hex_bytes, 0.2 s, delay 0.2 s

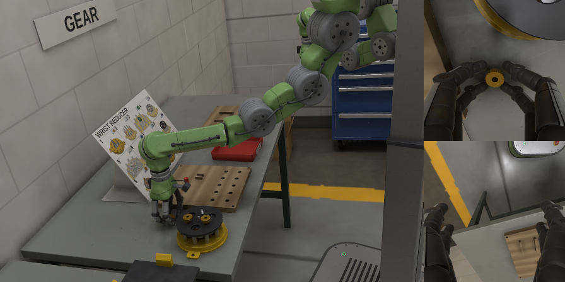R 361 616 1798, 0 100 0, -54 0 -84, 126, tips 18 -74 147, 18 74 147, -18 74 147, -18 -74 147. L -237 762 1051, -1 100 0, -40 0 -91, 20, tips 18 18 147, 18 -18 147, -18 -18 147, -18 17 147. Base. Camera 761, -6 44 90, 99 14 0

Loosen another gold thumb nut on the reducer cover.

80080080080080080000080080080080080080080080080080080080080180569A800800800E918007E17F38008307F68008347F28007D57F3800800800
